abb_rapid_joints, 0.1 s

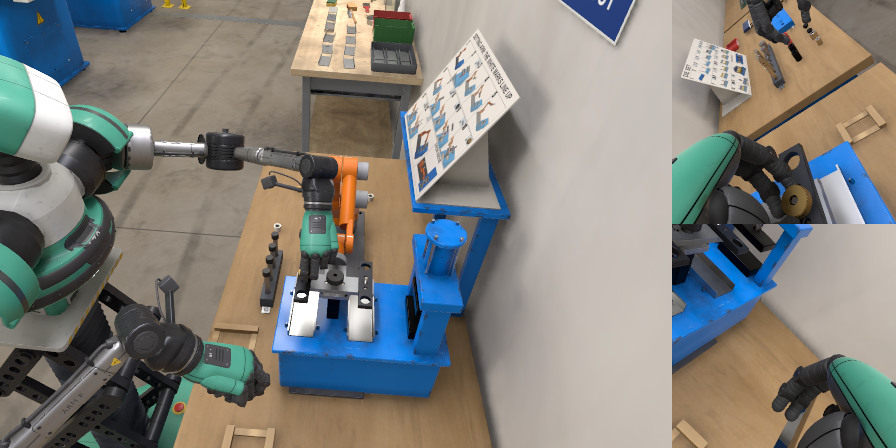R joints 37 68 -21 130 64 -82 34, 436 -243 312, 1 1 -100, 98 20 1, 37, tips 15 21 124, 24 73 125, 7 73 126, -10 40 66, -21 39 60. L joints 76 29 -59 79 95 -80 -39, 529 43 306, -1 -1 -100, -11 99 -1, 10, tips 13 -35 123, 24 -68 126, 5 -52 121, -10 -42 56, -22 -42 51. Torso joints 340. Base. Camera 582 -625 1005, 0 77 -64, 100 5 6
T_ROB_R: MoveAbsJ [36.8,68.2,-20.8,129.6,63.7,-82.2,34.4], vmax, fine, tool0;
T_ROB_R: g_MoveTo 37.1;
T_ROB_R: Set_thumb [15.0,20.7,124.2];
T_ROB_R: Set_index [23.9,72.7,125.1];
T_ROB_R: Set_middle [6.6,73.0,125.5];
T_ROB_R: Set_ring [-10.2,40.0,66.2];
T_ROB_R: Set_little [-21.5,38.6,59.8];
T_ROB_L: MoveAbsJ [76.1,29.2,-58.7,79.1,94.9,-80.4,-38.6], vmax, fine, tool0;
T_ROB_L: g_MoveTo 9.5;
T_ROB_L: Set_thumb [12.6,-35.3,122.5];
T_ROB_L: Set_index [24.1,-67.8,125.8];
T_ROB_L: Set_middle [5.1,-52.0,121.1];
T_ROB_L: Set_ring [-10.1,-42.4,56.1];
T_ROB_L: Set_little [-21.9,-42.1,51.0];
Set_torso [339.5];
Set_base [0.0,0.0,0.0];

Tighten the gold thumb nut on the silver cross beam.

T_ROB_R: MoveAbsJ [36.7,68.5,-20.6,130.0,63.8,-82.2,34.7], vmax, fine, tool0;
T_ROB_R: Set_thumb [15.0,20.0,124.2];
T_ROB_R: Set_index [23.9,73.1,125.1];
T_ROB_R: Set_middle [6.6,73.7,125.5];
T_ROB_R: Set_ring [-10.2,40.0,65.9];
T_ROB_R: Set_little [-21.0,39.1,59.5];
T_ROB_L: MoveAbsJ [75.4,30.8,-58.6,82.3,93.5,-78.8,-34.5], vmax, fine, tool0;
T_ROB_L: g_MoveTo 0.1;
T_ROB_L: Set_thumb [17.1,-63.0,109.9];
T_ROB_L: Set_index [21.1,-44.9,118.2];
T_ROB_L: Set_middle [5.7,-47.9,119.2];
T_ROB_L: Set_ring [-10.3,-42.8,55.6];
T_ROB_L: Set_little [-21.4,-41.9,51.2];
Set_base [0.1,-0.1,0.0];
